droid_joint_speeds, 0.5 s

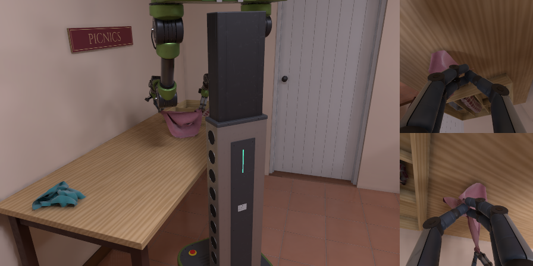R joints -3 12 91 -3 -60 -154, 632 -166 181, 10 24 -96, -95 30 -2, 0, tips 0 -6 143, 12 6 145, -12 6 145. L joints -9 22 79 -8 -54 -149, 696 110 192, 15 -22 -96, 96 26 9, 0, tips 0 6 144, 12 -4 147, -12 0 145. Torso joints 788. Base. Camera -1204 649 726, 86 -38 -34, -41 -91 -3

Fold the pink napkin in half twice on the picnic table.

[0.08, 0.02, 0.31, 0.12, -0.25, -0.12, 1.00, 0.000, 0.000, 0.000, 0.000, 0.000, 0.000, 0.000, 0.000, 0.000, -0.04, 0.05, 0.24, 0.01, -0.24, -0.01, 1.00, 0.000, 0.000, 0.000, 0.000, 0.000, 0.000, 0.000, 0.000, 0.000, 0.000, 0.000, 0.000, 0.000]
